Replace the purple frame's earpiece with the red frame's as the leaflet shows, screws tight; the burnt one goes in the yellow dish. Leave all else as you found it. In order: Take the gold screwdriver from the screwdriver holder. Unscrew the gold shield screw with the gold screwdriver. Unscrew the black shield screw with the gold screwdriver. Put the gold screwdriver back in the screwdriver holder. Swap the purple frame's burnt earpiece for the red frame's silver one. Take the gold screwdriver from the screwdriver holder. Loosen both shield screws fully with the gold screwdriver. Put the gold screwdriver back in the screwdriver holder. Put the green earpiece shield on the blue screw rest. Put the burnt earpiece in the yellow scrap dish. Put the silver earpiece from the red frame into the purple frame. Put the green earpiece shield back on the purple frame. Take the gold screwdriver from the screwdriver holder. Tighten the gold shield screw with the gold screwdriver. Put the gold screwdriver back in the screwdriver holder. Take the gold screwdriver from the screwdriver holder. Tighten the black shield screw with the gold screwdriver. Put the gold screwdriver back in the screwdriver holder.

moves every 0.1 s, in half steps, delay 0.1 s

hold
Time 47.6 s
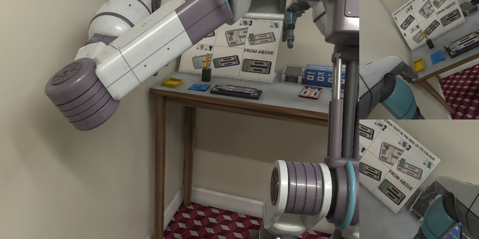C523 R607566616500600500517500599119t521487652i530630654m506630655e679583543 L485581559500600500483500401119t521513652i530370654m506370654e452566431

hold
Ri501500500m501500500
Ri503500500m502500500
Rm503500500
Ri503501500
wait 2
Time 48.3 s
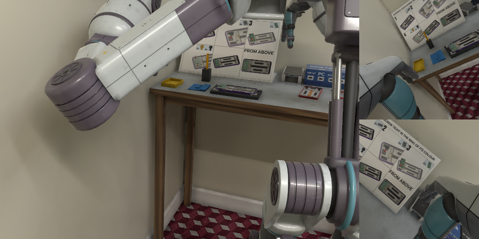C523 R607566616500600500517500599119t521486652i534630654m509630655e679583543 L485581559500600500483500401119t521513652i530370654m506370654e452566431

hold
R497500500i500499500
R481502503500494500500t500503501i500496501m500496500e508486510
R459506506500486500500t500507501i500493501m500493500e514470522
R447508509500482500500t500510501i500491501m500490500e520458531
R439508511500480500500t500511500i500490500m500490500e510460531
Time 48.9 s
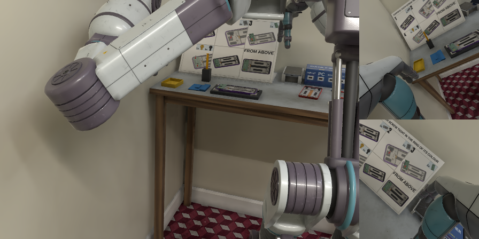C523 R603567616500600500512500599116t521490653i534626655m509626654e680580545 L485581559500600500483500401119t521513652i530370654m506370654e452566431

R430508512500478503500t500510500i500490500m500489500e503458534
R426510512500476503500t500510500i500490500m500489500e495462531
R426510512499476502500t500510500i500490500m500489500e496456534
R426506512500476503500t500511500i500490500m500489500e500444539
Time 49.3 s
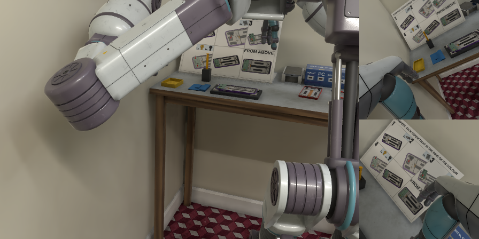C523 R588569619501600500496500600089t521503653i534612655m509613654e681571552 L485581559500600500483500401119t521513652i530370654m506370654e452566431

R430508512500478503500t500511500i500489500m500489500e498446535
R436510511500478503500t500506500i500498500m500497500
R443508509500480503500t500499500i500500499m500499500
R451508507500484503500t499500500i500498500m500498500
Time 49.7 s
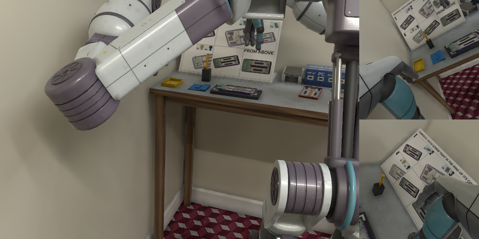C523 R573571621501600500479500598065t522515653i534601655m509600655e679561560 L485581559500600500483500401119t521513652i530370654m506370654e452566431

R469504503t500501500i500499500m500499500
R490502500t501513499i499494500m500494499
Rt500501500i500499500m500499500
Rt500502500i500498500m500498500
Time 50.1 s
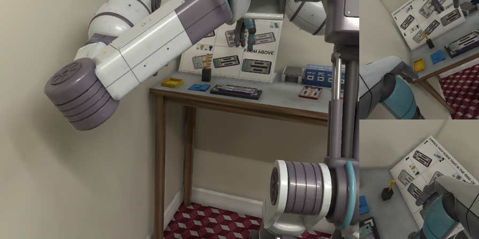C523 R567572622500600500472500596061t522518653i534599655m509599654e675561561 L485581559500600500483500401119t521513652i530370654m506370654e452566431

R499500502500498500500t499499500i500499500m500499500
R487500508500492500500t500504500i500495500m500495500
R474500513500484500500t500504500i500495500e490486510
R466502518500480500500t500504500i500495500m500496500
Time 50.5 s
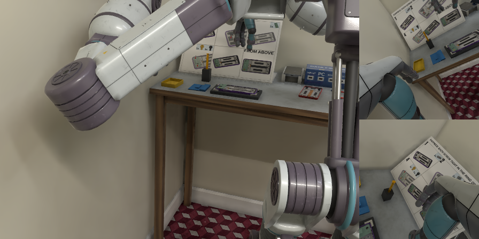C523 R566572623500600500470500595055t521520653i533596655m509596654e674561561 L485581559500600500483500401119t521513652i530370654m506370654e452566431

R462500520500476500500t500504500i500495500m500495500
R459500520500474500500i500495500
R458498522500474503500t500503500i500497500
R455502522500472503500
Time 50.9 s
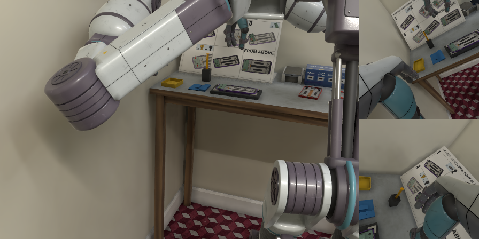C523 R558572627501600500454501589044t522525653i534589655m509590654e670558564 L485581559500600500483500401119t521513652i530370654m506370654e452566431

R454502524502470501500t500510499i500495499m500495499
R452502527502470501500t500501500i500499500m500499500
R453502528500472503500t500504500i500498500m500498500
R453504526499472502500t500496501i500503501m500502501
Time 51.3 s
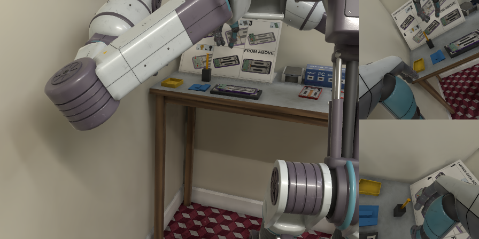C523 R548572632501600500436500577034t522531653i534586654m509586654e663555567 L485581559500600500483500401119t521513652i530370654m506370654e452566431

R456506525500472500500i500502500e464480514
R457508523502474501500
R461512521502476501500t500499500e475472514
R465514519500478503500e483460517
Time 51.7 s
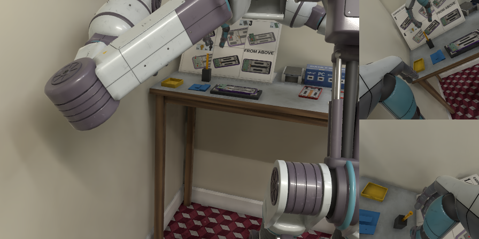C523 R538573637501600500421501562040t521528654i534588654m509588655e654551570 L485581559500600500483500401119t521513652i530370654m506370654e452566431

R472508519500482503500e486458517
R485506511
R497504505500498500500
hold
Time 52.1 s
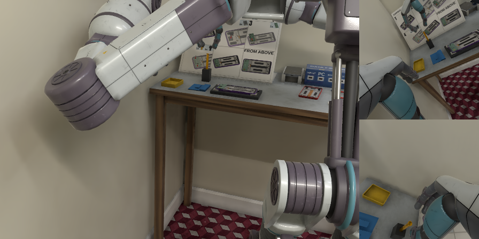C523 R531576641500600500414500551040t521528653i534588654m509588655e651543573 L485581559500600500483500401119t521513652i530370654m506370654e452566431

hold
R503508492t500503500i500499500m500498500e513496502
R504520488t500505500i500496500m500495500e520492502
R505528489e520490502
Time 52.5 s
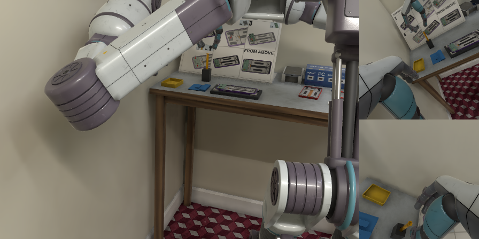C523 R532577640500600500414500551039t522528653i534588654m509588655e651543573 L485581559500600500483500401119t521513652i530370654m506370654e452566431

R505530493t500501499i500501500m500499499
R502534497t500506499i500498500m500497499
R501536498t500501500i500499500m501500500
R500536500t500501500i500499500m500499500
